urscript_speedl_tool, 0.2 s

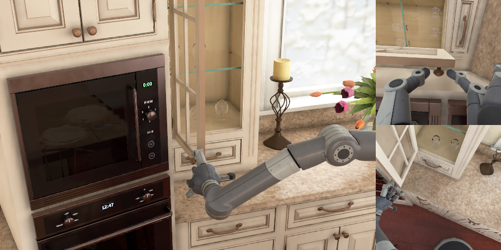R 12 791 1490, -26 0 97, 0 100 0, 40, tips 0 -33 176, 30 123 158, 0 30 178, -30 123 158. Camera 1972, -1 39 92, 100 2 0

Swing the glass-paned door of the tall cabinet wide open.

speedl(in_tool([0.010, 0.001, -0.147, 0.00, 0.00, 0.00]), a=5)
rq_move(188)
set_thumb([0.000, 0.000, 0.000])
set_index([0.000, 0.000, 0.000])
set_middle([0.000, 0.000, 0.000])
set_ring([0.000, 0.000, 0.000])
